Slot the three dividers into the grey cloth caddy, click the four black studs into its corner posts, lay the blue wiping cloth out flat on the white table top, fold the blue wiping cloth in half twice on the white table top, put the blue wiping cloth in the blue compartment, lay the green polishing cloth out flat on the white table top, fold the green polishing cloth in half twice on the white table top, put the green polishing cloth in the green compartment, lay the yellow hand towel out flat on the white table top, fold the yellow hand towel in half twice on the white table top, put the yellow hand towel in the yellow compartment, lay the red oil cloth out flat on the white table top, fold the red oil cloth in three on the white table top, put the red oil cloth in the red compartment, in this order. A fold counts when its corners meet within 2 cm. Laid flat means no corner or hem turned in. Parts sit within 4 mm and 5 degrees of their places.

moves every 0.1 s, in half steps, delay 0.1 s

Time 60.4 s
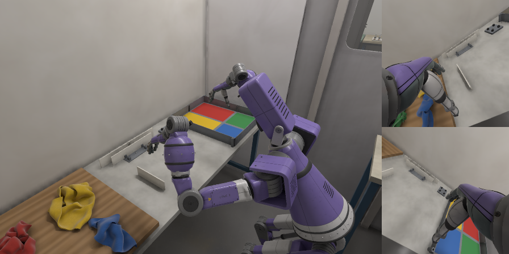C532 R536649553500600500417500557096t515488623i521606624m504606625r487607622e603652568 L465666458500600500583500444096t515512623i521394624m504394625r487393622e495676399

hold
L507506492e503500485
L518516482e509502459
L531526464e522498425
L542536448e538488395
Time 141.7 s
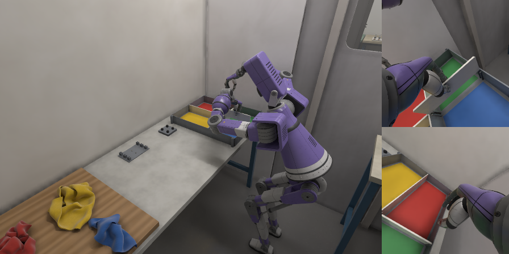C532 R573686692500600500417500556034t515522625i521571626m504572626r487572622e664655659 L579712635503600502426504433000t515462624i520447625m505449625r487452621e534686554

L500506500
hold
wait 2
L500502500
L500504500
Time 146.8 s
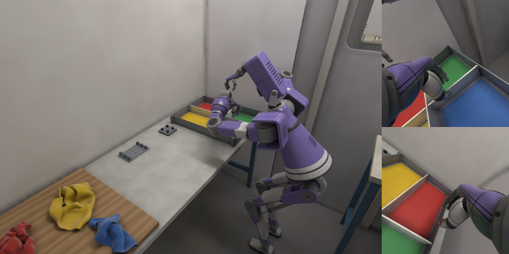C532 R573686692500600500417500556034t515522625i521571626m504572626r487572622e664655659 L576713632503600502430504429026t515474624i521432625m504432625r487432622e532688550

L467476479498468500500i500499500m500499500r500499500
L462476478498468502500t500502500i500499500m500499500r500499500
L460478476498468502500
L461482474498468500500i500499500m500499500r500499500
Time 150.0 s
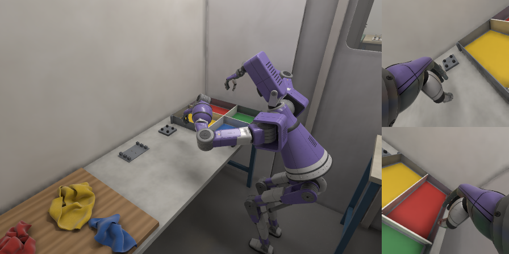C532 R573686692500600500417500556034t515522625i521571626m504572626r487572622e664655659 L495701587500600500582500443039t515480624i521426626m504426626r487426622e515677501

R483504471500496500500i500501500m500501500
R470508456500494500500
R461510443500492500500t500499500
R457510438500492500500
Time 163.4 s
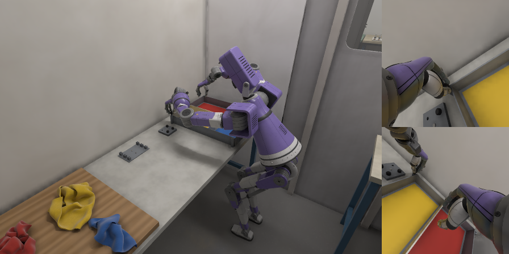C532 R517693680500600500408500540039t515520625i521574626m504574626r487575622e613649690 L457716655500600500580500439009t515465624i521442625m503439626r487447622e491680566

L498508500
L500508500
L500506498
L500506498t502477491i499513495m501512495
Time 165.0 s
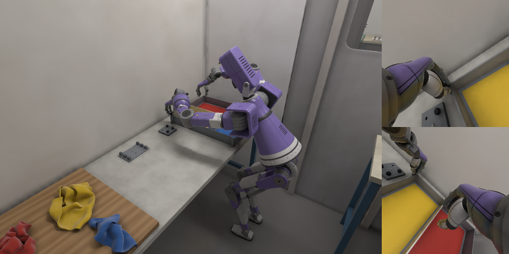C532 R517693680500600500408500540039t515520625i521574626m504574626r487575622e613649690 L457718654499600501580501440009t514465624i522444625m503439626r487447622e491681566

L502512500
L502514500
hold
L502514502
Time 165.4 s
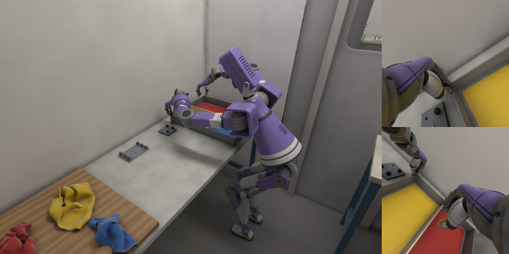C532 R517693680500600500408500540039t515520625i521574626m504574626r487575622e613649690 L457718654499600501580501439008t515465623i522444625m504438625r487447622e491682566

hold
hold
L502514500
hold
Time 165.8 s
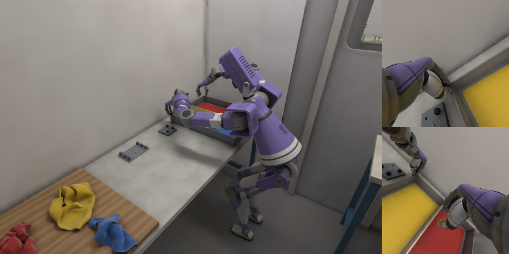C532 R517693680500600500408500540039t515520625i521574626m504574626r487575622e613649690 L457718654499600501580501439008t515465623i522444625m504438625r487447622e491682566

L502516500
L504506501
hold
L504506501
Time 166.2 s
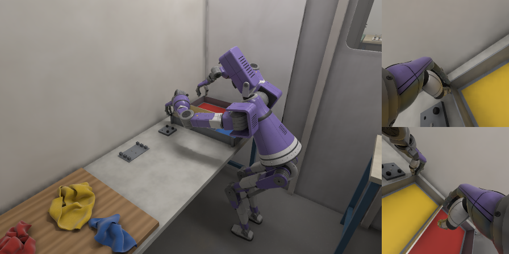C532 R517693680500600500408500540039t515520625i521574626m504574626r487575622e613649690 L457720654499600500580501440009t515465623i522444625m504438625r487447622e491682565

Lt504478492
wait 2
L504508501
L506510501
L506514501
L506516501
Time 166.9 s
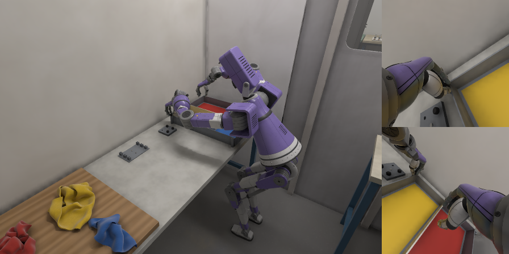C532 R517693680500600500408500540039t515520625i521574626m504574626r487575622e613649690 L457720654499600501580501440008t515465624i522444625m504438625r487447622e491683565

L506520499
L504524499
L504526499
L506528499t503477491m500510497
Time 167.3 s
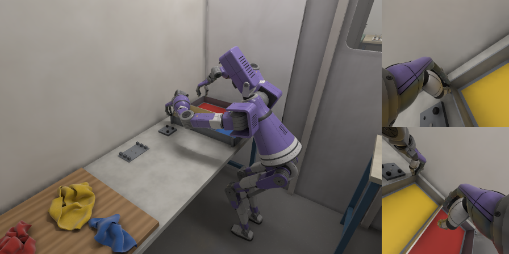C532 R517693680500600500408500540039t515520625i521574626m504574626r487575622e613649690 L457720654499600501580502440008t515464624i522444625m504438625r487447622e491683565

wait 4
L502524500
L502522500
L502518500
L502514500
L502510500
L500506500
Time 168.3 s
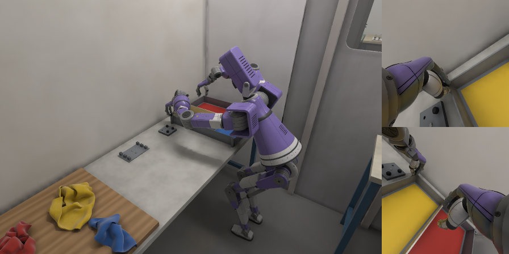C532 R517693680500600500408500540039t515520625i521574626m504574626r487575622e613649690 L457720654499600501580501440008t514463623i522444625m503437626r487447622e491683565

L500502502
L502498502
L502494502
L500490502
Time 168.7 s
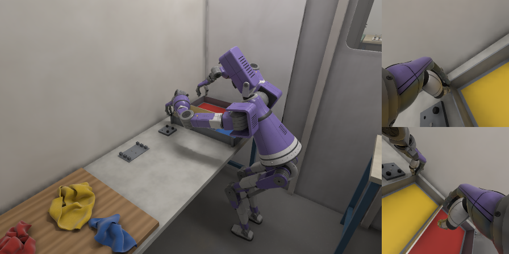C532 R517693680500600500408500540039t515520625i521574626m504574626r487575622e613649690 L457720654500600500580500440008t514463623i522444625m503437626r487447622e491683565

L502488502t504477491i498513495m502513496r500501500
L502486500500500500500
hold
Lt503478491m502514494
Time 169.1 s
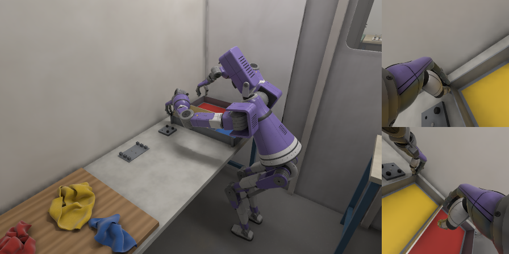C532 R517693680500600500408500540039t515520625i521574626m504574626r487575622e613649690 L457718654500600500580500439007t515462623i521444625m503436627r487448622e491682565

Lt502481492i499512495
Lt502483493m501514494
Lt502485495i499509497m501513495
Lt503484494
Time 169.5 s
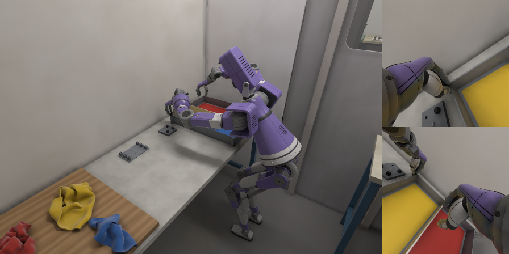C532 R517693680500600500408500540039t515520625i521574626m504574626r487575622e613649690 L457718654500600500580500439007t514463623i521444625m503436627r487448622e491682566

L502502500t503481493i499511496
L502506500t503479491m501514494
L502510500t503477491i499513495
L502510500
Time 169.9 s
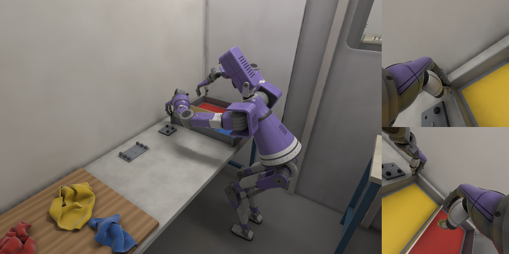C532 R517693680500600500408500540039t515520625i521574626m504574626r487575622e613649690 L457719654500600500580500439007t514463623i521444625m502436627r487448622e491682566

L502510500m502515494
L502510500
L502510500
hold
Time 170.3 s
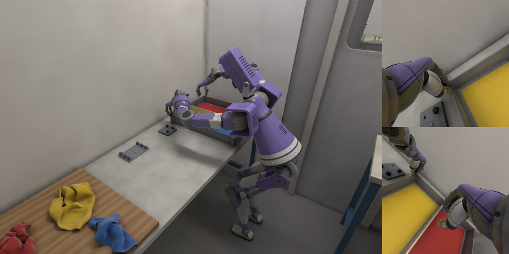C532 R517693680500600500408500540039t515520625i521574626m504574626r487575622e613649690 L457720654499600500580501439006t514462624i521445625m502436627r487448622e492683565

hold
Lt501488496i499505498m502508497
Lt501500500i500499500m500501500
Lt500501500m500499500r500499500
Lt500502500i500499500m500499500r500498500
Lt500502500i500498500m500499500r500497500
Lt500503500i500497500m500498499r500496500
Lt500511500i500488500m501494498r500492499
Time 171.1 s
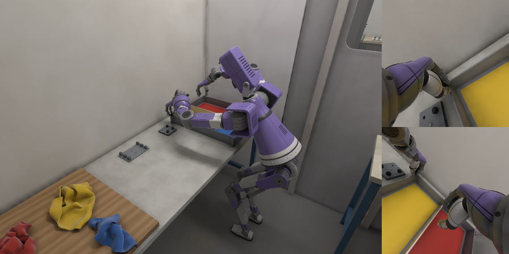C532 R517693680500600500408500540039t515520625i521574626m504574626r487575622e613649690 L458720654500600500580500439010t514464624i521444625m502433628r487446622e492683566

Lt501516501i500483500m501492498r500488500
Lt501518501i499483500m502496499
Lt501514501i499487500m501501500r500491501
Lt501510500i500499500
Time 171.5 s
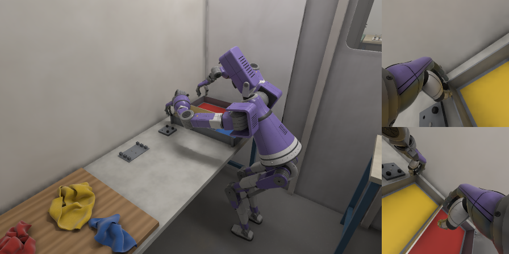C532 R517693680500600500408500540039t515520625i521574626m504574626r487575622e613649690 L458720654500600500580500439033t515475624i521428625m503426626r487434621e492683566

Li500505500
hold
L500504498t500502501
Lt500500501m501501499
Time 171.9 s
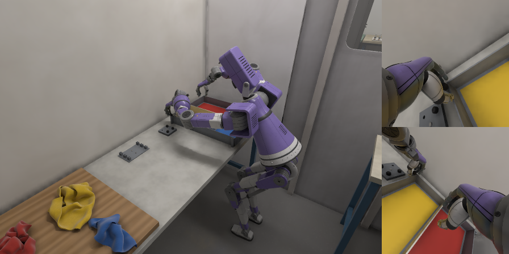C532 R517693680500600500408500540039t515520625i521574626m504574626r487575622e613649690 L458720654500600500580500439039t516482623i521429625m503429626r487430622e492683566

Lt500499501
Lt500498501
Lt499497501
Lt499497501
Lt499496500
Lt499496500
Lt499495499
Lt499494499
hold
Lt500495499
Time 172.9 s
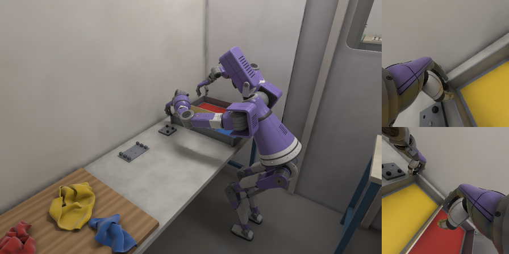C532 R517693680500600500408500540039t515520625i521574626m504574626r487575622e613649690 L458720654500600500580500439033t515478625i521429625m504430625r487430622e492683566

L498504498
L498498498t500496499e495492497
L498492500
L500484500t500501500
L500480500
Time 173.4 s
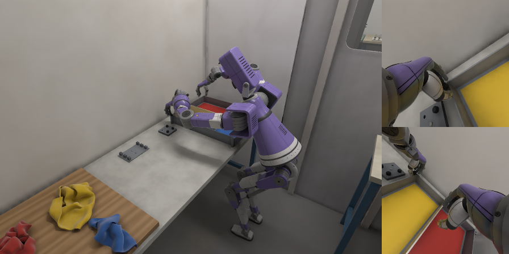C532 R517693680500600500408500540039t515520625i521574626m504574626r487575622e613649690 L458720654500600500580500439029t515474624i521429625m504430625r487430622e491682565

L500482500t500503501
L498484500
L498486500
L500490500
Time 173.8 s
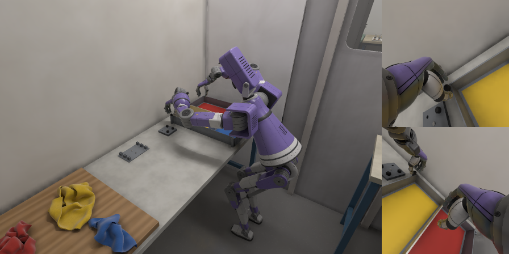C532 R517693680500600500408500540039t515520625i521574626m504574626r487575622e613649690 L458716654500600500580500439032t515477625i521429625m504430625r487430622e491680566

hold
hold
hold
L498502498t500494500i500503501m500504501r500506500
L495502497
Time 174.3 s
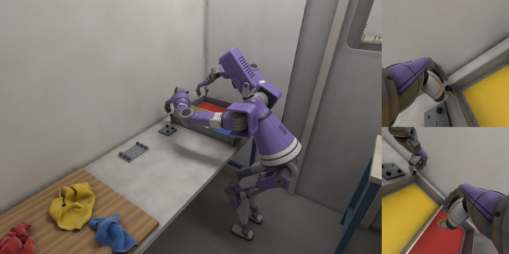C532 R517693680500600500408500540039t515520625i521574626m504574626r487575622e613649690 L458714654500600500580500439032t515477625i521430625m504430625r487430622e491679566

L493502495t500494500i500504500m500505500r500506500
L493502497t500494500i500507500m500506500r500506500
L496500499t500495500m500506500r500506500
Lt500495500i500506500m500505500r500506499
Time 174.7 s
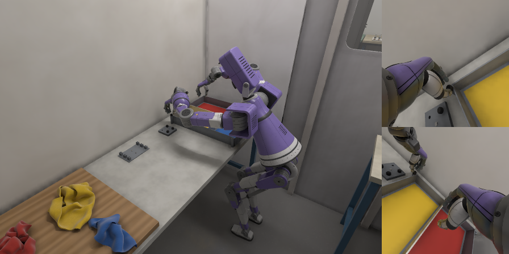C532 R517693680500600500408500540039t515520625i521574626m504574626r487575622e613649690 L456715653500600500580500440018t515469625i521436626m504437626r487438622e491680565

Lt500495500i500507500m500506500r500506499
Lt500495500i500506500m499506500r500506500
Lt500494500i500507500m499506500
Lt500494499i500507499m500506499r500504500
